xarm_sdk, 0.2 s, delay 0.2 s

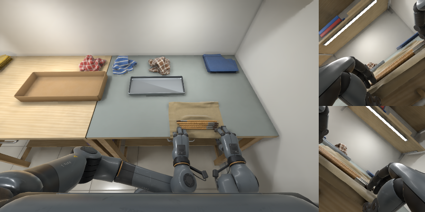R 391 -287 5, 67 0 -74, 74 0 67, 28, tips 17 25 123, 26 69 125, 6 69 124, -13 40 67. L 386 -103 5, 67 0 -75, -75 0 -67, 28, tips 17 -25 123, 26 -69 125, 6 -69 125, -13 -40 67. Base. Head 0 54. Camera 123 0 629, 58 0 -81, 0 -100 0
right.set_servo_cartesian([390.8, -286.6, 5.0, 138.0, 0.0, 90.1])
right.set_gripper_position(249)
right.move_thumb(16.6, 24.5, 123.3)
right.move_index(25.5, 69.0, 124.7)
right.move_middle(5.6, 69.4, 124.3)
right.move_ring(-13.1, 40.5, 66.9)
left.set_servo_cartesian([386.0, -103.2, 5.3, -138.2, -0.2, -89.9])
left.set_gripper_position(246)
left.move_thumb(16.9, -24.5, 123.5)
left.move_index(25.5, -68.9, 124.6)
left.move_middle(5.6, -68.8, 124.6)
left.move_ring(-13.0, -39.6, 66.8)
base.move(0.0, 0.0, 0.0)
head.move(0.0, 54.4)

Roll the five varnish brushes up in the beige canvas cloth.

right.set_servo_cartesian([390.8, -286.9, 5.4, 138.0, 0.0, 90.1])
right.set_gripper_position(253)
right.move_thumb(16.5, 24.4, 123.3)
right.move_index(25.5, 68.9, 124.8)
right.move_middle(5.6, 69.0, 124.4)
right.move_ring(-13.1, 40.7, 67.0)
left.set_servo_cartesian([387.9, -103.8, 5.5, -138.2, -0.1, -90.0])
left.set_gripper_position(249)
left.move_thumb(17.0, -24.2, 123.7)
left.move_index(25.8, -68.4, 124.2)
left.move_middle(5.6, -68.3, 124.2)
left.move_ring(-13.1, -40.6, 66.8)
